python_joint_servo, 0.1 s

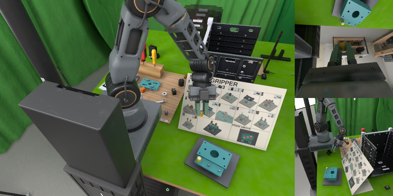R joints 52 12 136 -41 50 -41, 155 -279 265, -49 -18 -85, 35 -94 0, 17. Torso joints 592. Base. Camera -363 -300 851, 63 31 -71, 37 -93 -7
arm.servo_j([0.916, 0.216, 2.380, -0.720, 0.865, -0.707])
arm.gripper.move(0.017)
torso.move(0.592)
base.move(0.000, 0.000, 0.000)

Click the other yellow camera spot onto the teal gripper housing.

arm.servo_j([1.108, 0.295, 2.268, -0.704, 0.900, -0.728])
arm.gripper.move(0.000)
